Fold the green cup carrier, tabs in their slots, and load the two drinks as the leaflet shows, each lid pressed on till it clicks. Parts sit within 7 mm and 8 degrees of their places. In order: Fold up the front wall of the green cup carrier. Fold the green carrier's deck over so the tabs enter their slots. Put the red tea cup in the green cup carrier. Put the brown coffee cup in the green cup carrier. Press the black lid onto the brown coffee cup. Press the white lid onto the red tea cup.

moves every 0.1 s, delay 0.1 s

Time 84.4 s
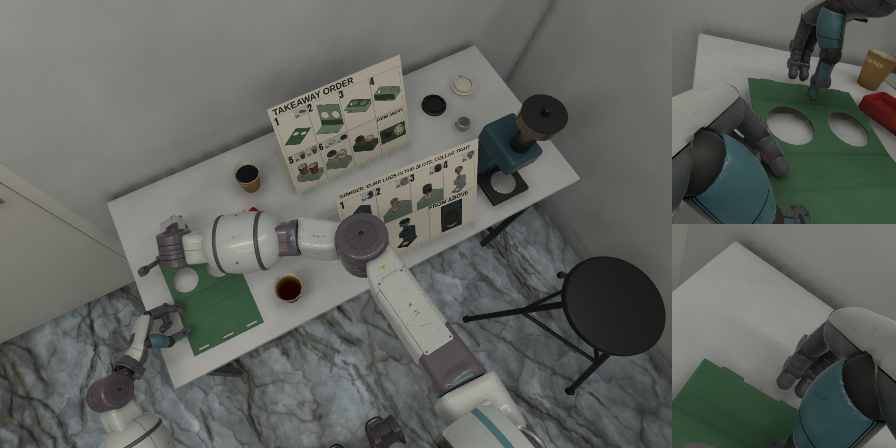C569 R396804352508599487455515588051t521523653i530594655m506596655e518727327 L398808297565566537547502412020t527470653i525413654m508446592e428805158

R495513507489500495500t500502500i500496500m500495500
R497508502t500499500m500499500
R502504496t500507499i500494499m500497499
R505504491t501517497i500488498m500494499
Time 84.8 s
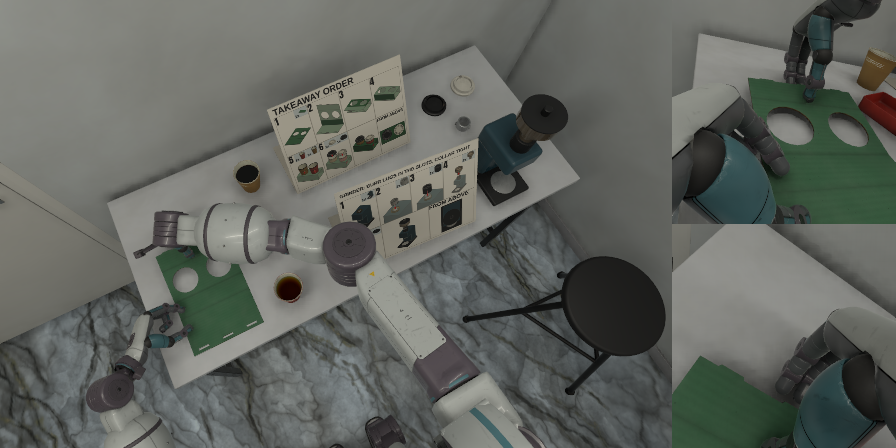C569 R395807352512597477456526586046t521524654i530590655m506592655e513729323 L398808297566566537547502412020t527470653i525413654m508446592e428805158

R506503488502500501500t502522495i500486497m500492498
R505501488504500502500t500496501i500504501m500500501
R504502492t499489502i500508501m500503501
R501503496t499484503i500509501
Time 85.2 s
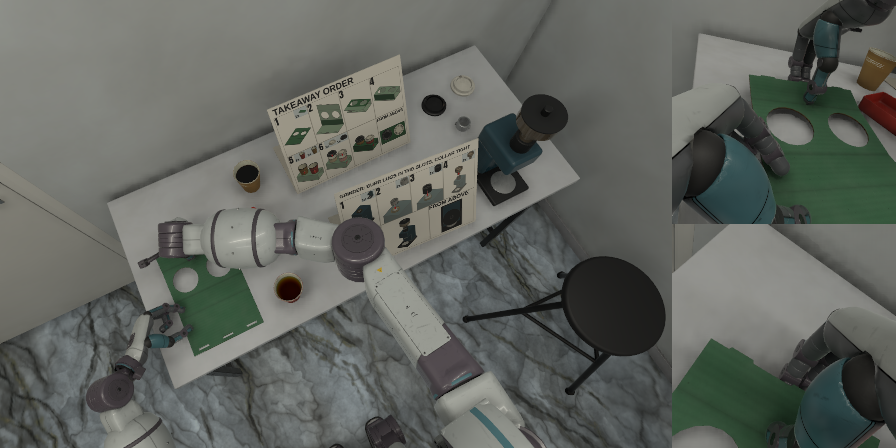C569 R398806348510598481455521587037t522531653i530589655m506588654e519729327 L398808297566566537547502412020t526470653i525413654m508446592e428805158

Rt499489501
hold
Rt500501500i500499500
Rt501504500
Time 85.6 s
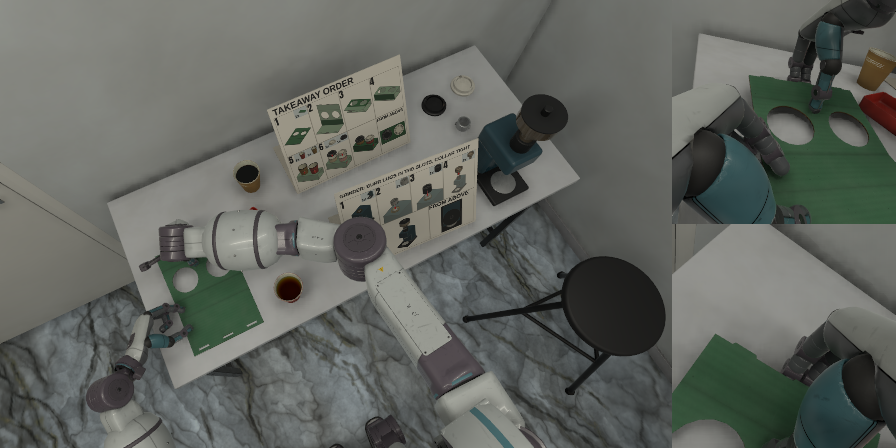C569 R398807347510598481455521587049t521521654i530592655m506589655e519730327 L398808297566566537547502412020t527470653i525413654m508446592e428805158

R500502500502500501500t501503500i499500500m500502500
R502501496508500503500
R504501492513500506500e516497509
R505501489515500507500e517497509
